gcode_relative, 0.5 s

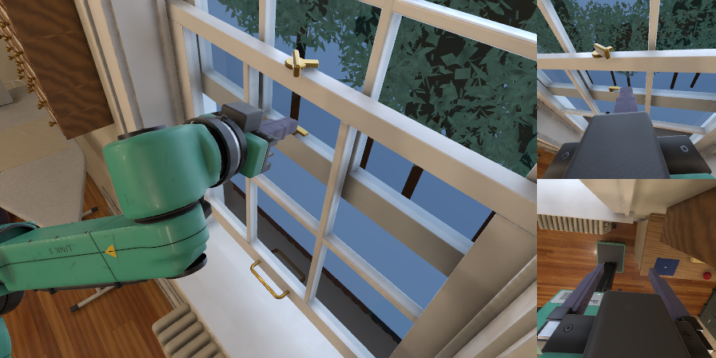R 386 -199 1393, 0 0 -100, 0 -100 0, 80. L 585 239 1559, 91 25 -33, 25 -97 -3, 0. Camera 307 -38 1832, 48 54 -69, 76 -64 3

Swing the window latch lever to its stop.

T2 G91 G1 X17.8 Y7.2 Z43.0 A2.1 B-13.8 C2.2 S0.4
